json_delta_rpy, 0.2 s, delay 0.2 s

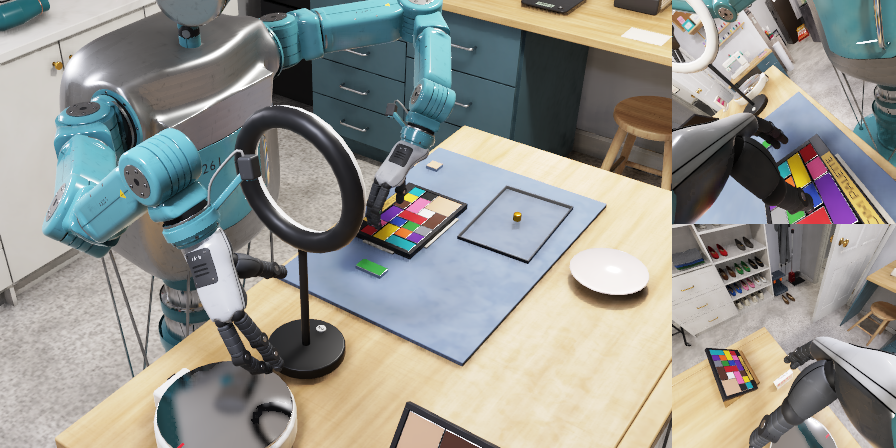R 631 -432 329, 25 61 -75, 50 -75 -44, 96, tips 15 -12 123, 21 106 124, 4 106 125. L 395 164 66, -8 0 -100, -6 100 1, 79, tips 15 0 125, 24 -92 126, 6 -95 125. Base. Camera 1172 -1025 1010, -50 66 -57, 80 60 -1

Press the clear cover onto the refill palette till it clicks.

{"left": {"position": {"x": 33.8, "y": 32.7, "z": -1.3}, "rotation": {"roll": 0.4, "pitch": -0.5, "yaw": 3.2}, "grip": 0.48, "thumb": {"thumb_x": -0.2, "thumb_y": -7.2, "thumb_z": 0.0}, "index": {"index_x": -0.1, "index_y": 4.5, "index_z": 0.1}, "middle": {"middle_x": -0.1, "middle_y": 6.9, "middle_z": 0.0}}}
